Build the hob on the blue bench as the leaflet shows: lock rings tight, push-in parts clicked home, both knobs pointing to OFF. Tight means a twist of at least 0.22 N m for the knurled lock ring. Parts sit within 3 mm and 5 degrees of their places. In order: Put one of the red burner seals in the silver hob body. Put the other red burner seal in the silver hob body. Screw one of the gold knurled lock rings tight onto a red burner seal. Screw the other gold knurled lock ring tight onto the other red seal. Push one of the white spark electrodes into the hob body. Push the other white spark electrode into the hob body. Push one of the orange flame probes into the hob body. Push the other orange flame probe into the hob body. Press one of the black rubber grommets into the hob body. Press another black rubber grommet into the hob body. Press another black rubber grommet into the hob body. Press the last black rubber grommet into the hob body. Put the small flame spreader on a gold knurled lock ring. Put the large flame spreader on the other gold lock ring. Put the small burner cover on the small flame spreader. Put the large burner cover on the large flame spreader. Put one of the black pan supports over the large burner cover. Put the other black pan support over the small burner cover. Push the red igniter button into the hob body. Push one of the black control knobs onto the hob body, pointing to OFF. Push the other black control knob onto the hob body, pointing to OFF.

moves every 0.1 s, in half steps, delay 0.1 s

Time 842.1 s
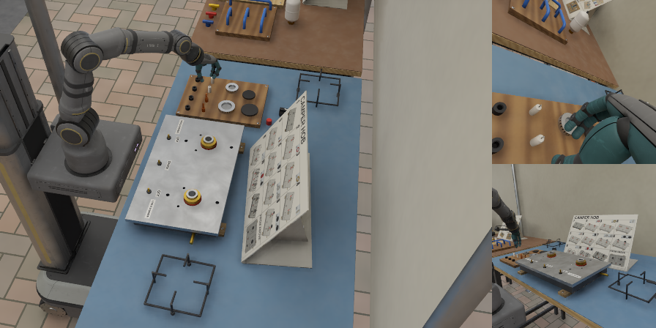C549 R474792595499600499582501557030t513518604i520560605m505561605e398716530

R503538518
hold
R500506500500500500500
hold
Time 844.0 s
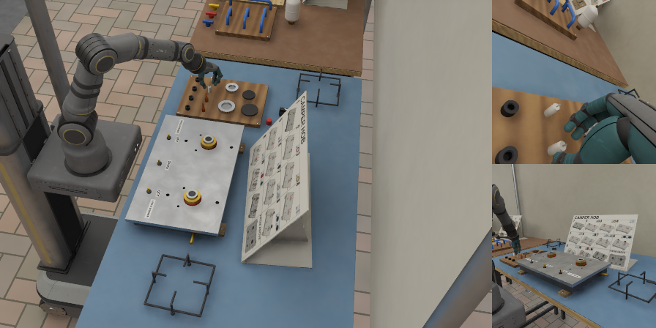C549 R474801598499600499582501558024t513522604i520558605m505558605e404719532

R501514498
R501506498e508502496
hold
hold
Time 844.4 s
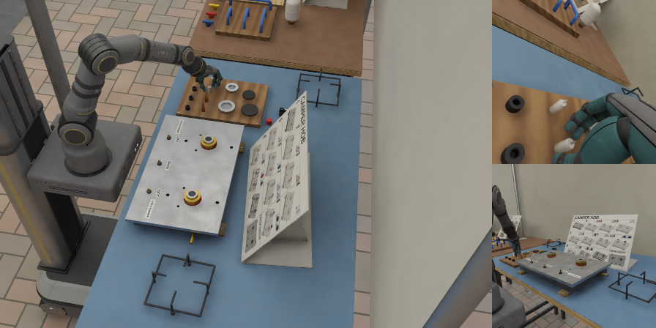C549 R474803598499600499582501558027t513520604i520560605m505560605e405719531

hold
Rt500502500i500499500m500498500
Rt500504500i500497500m500496500
hold
Rt500504500i500496500m500496500
Rt500503500i500497500m500496500
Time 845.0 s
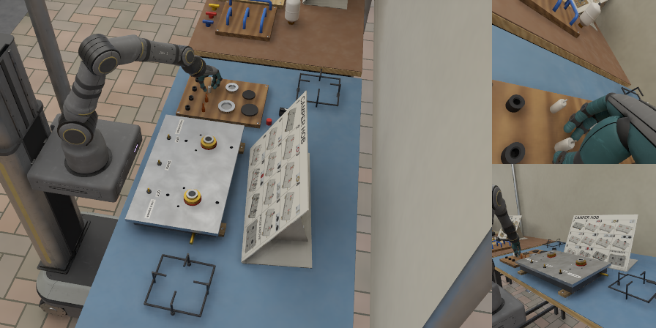C549 R474803598499600499582501558020t513524604i520556605m505556605e405719531

Rt500503500i500496500m500496500
Rt500503500i500496500m500496500
Rt500503500i500496500m500496500
Rt500503500i500496500m500496500
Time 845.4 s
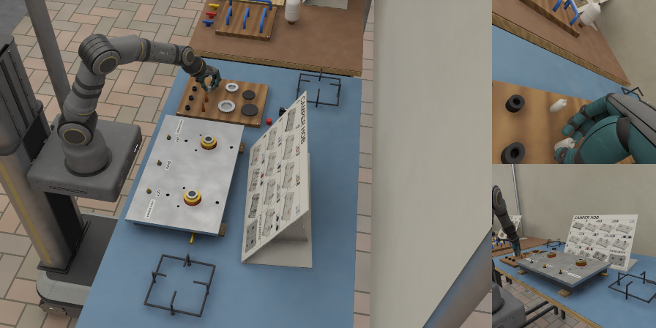C549 R474803598499600499582501558010t513528604i520551605m505550605e405719531

Rt500503500i500496500m500496500
Rt500503500i500496500m500496500
Rt499499500i500496500m500501500
Ri500496500m500501500
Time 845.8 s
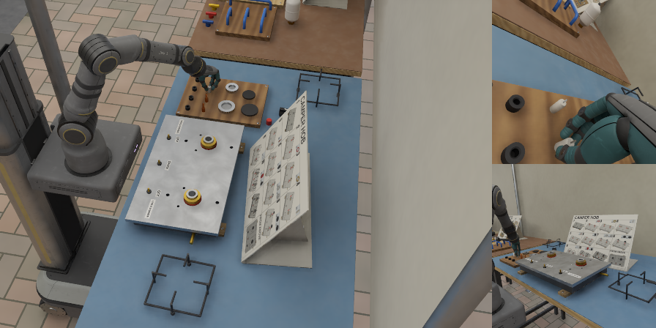C549 R474803598499600499582501558007t513528605i520547605m505549606e405719531

Ri500495500
Rt500502500i500499500m500499500
Rt501510497i499497498m500495498
Rt501514496i498496497m500494497
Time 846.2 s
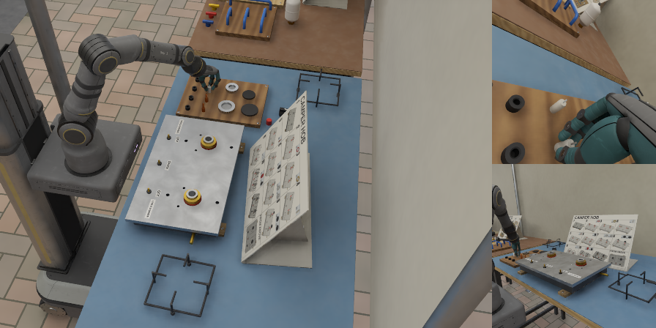C549 R474803598499600499582501558005t513529604i520545605m505548605e405719531

Ri498495498m500494497
Rt501514495i498494498m499493497
Rt502516494i498492497m499491496
R501498498
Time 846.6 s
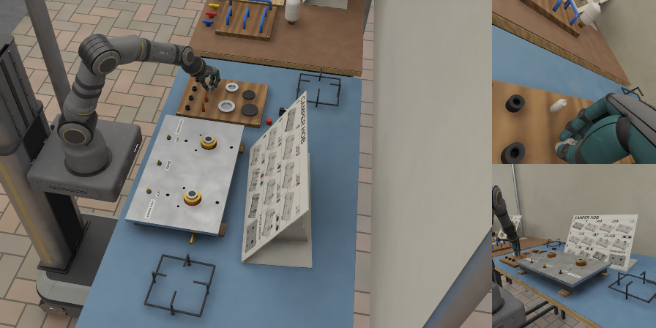C549 R474803598499600499582501558003t513531604i519545605m505548605e405719531

R501494498
R501490498t501516494
R500484497
R500480497t501517493
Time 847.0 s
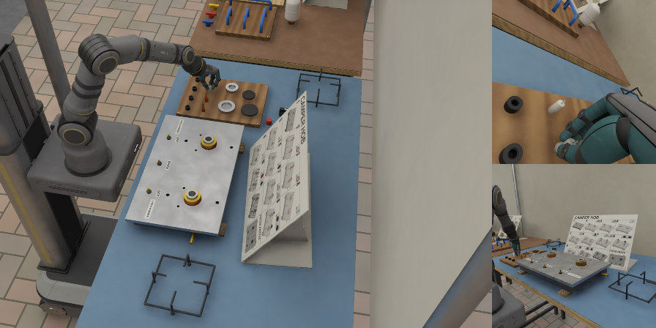C549 R474802598499600499582501558003t513531604i519545605m505548605e405719531

R500476497i499492496m499491495
R503474497
R501472498m500490495
R501472498i499494498
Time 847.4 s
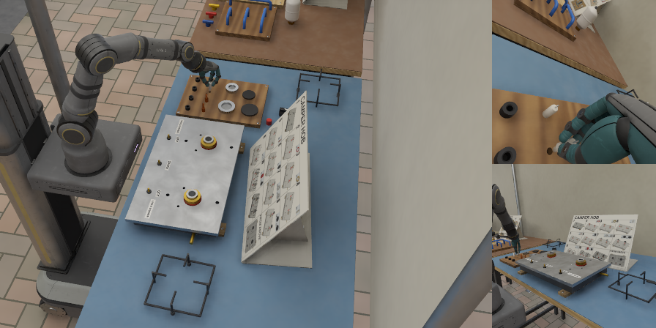C549 R474797597499600499582501558001t513532604i520543604m505548605e403718530

R500474500
R498476499
Rt501515494i498496498
R500492497
